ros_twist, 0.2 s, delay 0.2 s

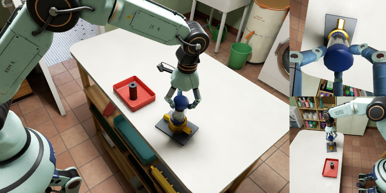R 527 -202 155, -2 0 -100, 100 -8 -2, 49, tips 0 -31 146, 29 16 146, -28 18 146. Camera 137 -587 720, 37 60 -71, 85 -53 -1

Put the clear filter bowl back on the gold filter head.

twist: {linear: {x: -0.004, y: 0.002, z: 0.000}, angular: {x: -0.03, y: 0.00, z: -2.25}}
gripper: {position: 0.034}
thumb: {thumb_x: 0.000, thumb_y: 0.000, thumb_z: 0.000}
index: {index_x: 0.000, index_y: 0.000, index_z: 0.000}
middle: {middle_x: 0.000, middle_y: 0.000, middle_z: 0.000}
